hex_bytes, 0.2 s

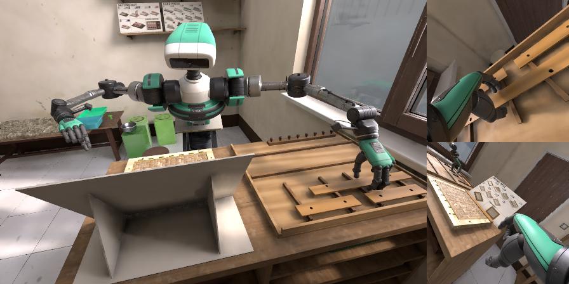R -510 362 643, 35 88 -33, 63 -48 -60, 50, tips 15 2 124, 15 91 125, 6 44 74, -9 40 66, -21 40 59. L 483 446 490, 0 100 0, -19 0 98, 44, tips 15 -18 125, 24 -76 125, 7 -77 125, -10 -41 66, -22 -39 59. Base. Camera 476, -2 49 87, 100 4 0

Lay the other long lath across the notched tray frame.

8008008008008008007A58008008008008008008008008008008008008008008008008008008008008009E57FE7B0800801844800801843801800800800800800800800800800
